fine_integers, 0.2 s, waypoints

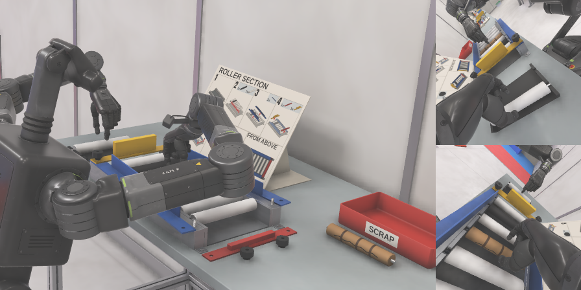R 506 47 903, 0 0 -100, 1 100 0, 26, tips 15 18 124, 15 75 126, 7 43 74, -10 40 66, -21 39 59. L 505 448 881, 1 0 -100, 1 100 0, 26, tips 15 -18 124, 15 -75 126, 6 -43 74, -10 -40 66, -21 -39 60. Base. Camera -509 -1389 1598, 59 73 -33, 79 -61 6
50604,4744,90276,89,31409,-35,2602,1508,1806,12420,1467,7492,12551,667,4325,7429,-1000,4026,6628,-2105,3901,5945,50470,44760,88071,190,31340,25,2641,1542,-1796,12399,1500,-7540,12575,638,-4334,7408,-966,-4020,6594,-2110,-3893,5957,0,0,0

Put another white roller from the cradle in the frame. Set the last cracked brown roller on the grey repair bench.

50565,4739,89773,92,31409,-43,2632,1437,1733,12423,1466,7483,12548,666,4331,7445,-1006,4038,6598,-2079,3891,5944,50486,44810,87587,181,31341,23,2650,1548,-1804,12400,1494,-7515,12575,637,-4340,7423,-970,-4024,6592,-2086,-3887,5963,-13,4,-4
